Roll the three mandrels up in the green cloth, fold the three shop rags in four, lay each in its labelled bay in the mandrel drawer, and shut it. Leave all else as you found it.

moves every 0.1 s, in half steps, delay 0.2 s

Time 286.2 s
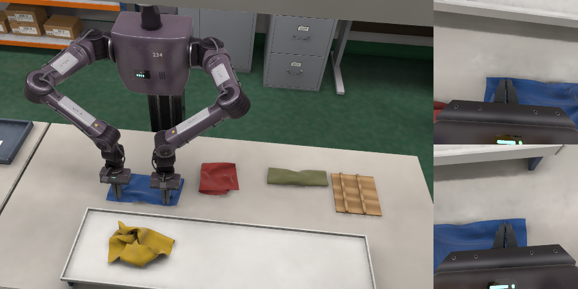C546 R411829494498598479400500508003e354719529 L459829487498598479400500509003e520717512

hold
hold
hold
hold
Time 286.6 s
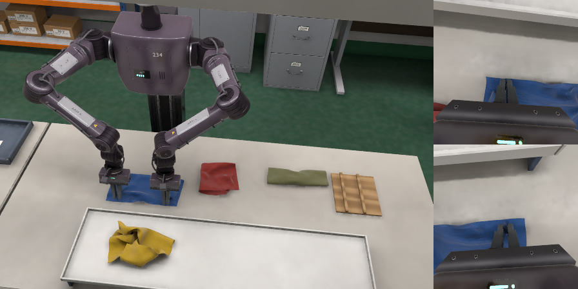C546 R410830493498598479400500508009e354719529 L459830487498598480400500509004e520718512

L502498502500500500497
hold
hold
L500500500500500500509
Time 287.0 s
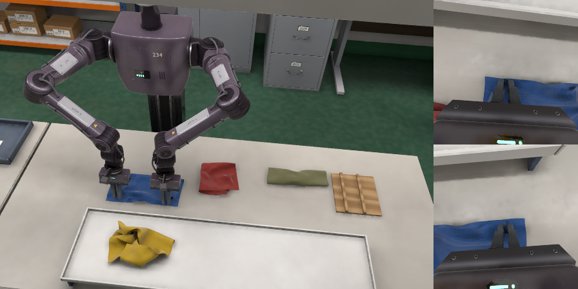C546 R410830493498598479400500509009e354719529 L459830487498598480400500509004e520718512

hold
hold
hold
hold
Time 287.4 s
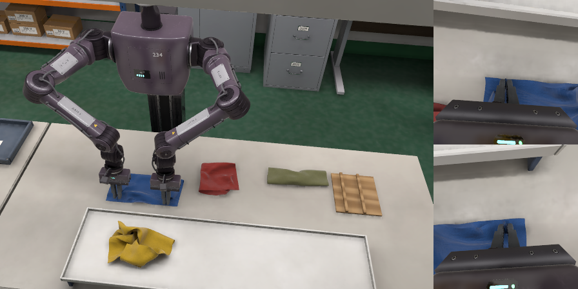C546 R410830493498598479400500508009e354719529 L459830487498598480400500509008e520718512

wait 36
R500498500500500502505 L500498502498500500505
R498498500 L502498502
R496498502500500500510 L504500502500500500511
R494500505 L506500501
R492500505500500500516 L506498503500500500505
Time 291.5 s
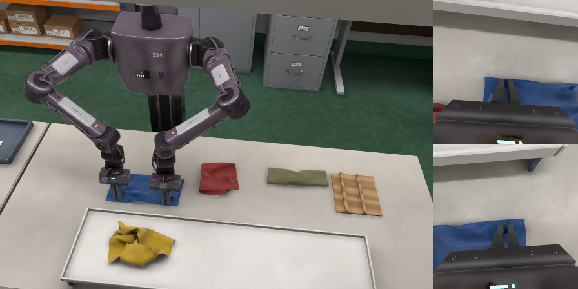C546 R410830493498598479400499509009e354719529 L459830487498598479400500509019e520718512

R492498503 L506500501
R494498503500500500505 L506500501500500500506
R494500503 L508500501
R494500503500500500505 L508500503500500500505
